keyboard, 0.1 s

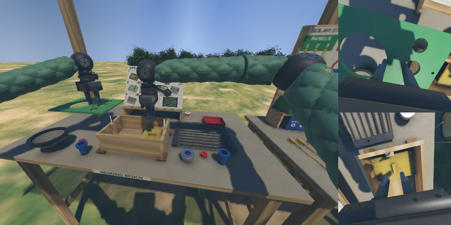R -83 252 470, 0 100 -1, -14 -1 -99, 30. L -412 222 588, 1 100 0, 99 -1 -15, 41. Camera 397, 0 42 91, 100 0 0

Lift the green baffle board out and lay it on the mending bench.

R> f9 L> a11 f19 w5 x18
